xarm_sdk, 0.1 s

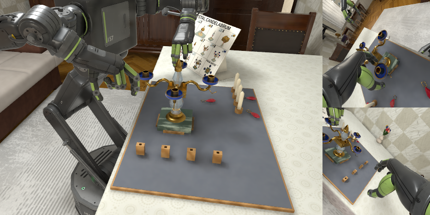R 372 -362 299, 14 11 -98, 77 61 18, 70, tips 15 4 124, 24 89 125, 6 89 125, -10 40 66, -21 39 60. L 351 68 230, 14 1 -99, -9 100 0, 70, tips 15 -4 124, 24 -89 125, 6 -89 125, -10 -40 65, -22 -39 59. Base. Camera 739 -794 616, -41 74 -54, 87 49 1
right.set_servo_cartesian([372.2, -362.4, 298.8, 169.9, -0.2, 128.2])
right.set_gripper_position(621)
right.move_thumb(14.6, 4.1, 124.4)
right.move_index(23.7, 89.2, 125.5)
right.move_middle(6.4, 89.3, 125.4)
right.move_ring(-9.6, 40.0, 66.1)
right.move_little(-20.9, 39.1, 59.8)
left.set_servo_cartesian([350.6, 67.8, 230.3, 179.9, 7.9, -174.6])
left.set_gripper_position(621)
left.move_thumb(15.1, -4.2, 124.2)
left.move_index(23.6, -89.3, 125.4)
left.move_middle(6.1, -89.3, 125.3)
left.move_ring(-10.1, -39.8, 65.5)
left.move_little(-21.5, -39.3, 59.2)
base.move(0.0, 0.0, 0.0)

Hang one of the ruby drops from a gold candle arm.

right.set_servo_cartesian([372.3, -362.4, 298.8, 169.9, -0.1, 128.2])
right.move_ring(-9.7, 40.2, 65.5)
right.move_little(-20.7, 39.1, 59.8)
left.set_servo_cartesian([361.3, 79.3, 250.3, 180.0, 7.4, -173.6])
left.set_gripper_position(620)
left.move_thumb(15.2, -4.3, 124.2)
left.move_index(23.5, -89.2, 125.4)
left.move_middle(6.1, -89.1, 125.3)
left.move_ring(-10.1, -39.9, 65.7)
left.move_little(-20.8, -38.8, 59.3)
base.move(-0.1, -0.2, 0.0)
